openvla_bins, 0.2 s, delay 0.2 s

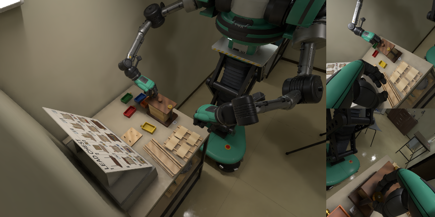R -71 -80 1019, 9 63 78, 91 27 -32, 18, tips 15 30 124, 23 62 124, 6 63 125, -11 43 56, -22 42 51. L 159 67 653, 2 67 74, 58 60 -55, 13, tips 15 -33 124, 24 -61 125, 7 -61 125, -10 -40 66, -21 -39 60. Base. Camera 1672, -9 -62 -78

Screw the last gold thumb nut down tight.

128 128 128 131 151 155 8 129 131 127 127 127 127 128 127 127 128 128 128 128 128 128 128 128 128 128 128 128 35 128 128 128 128 128 128 128 128 128 128 128 128 128 128 128 128 128 128
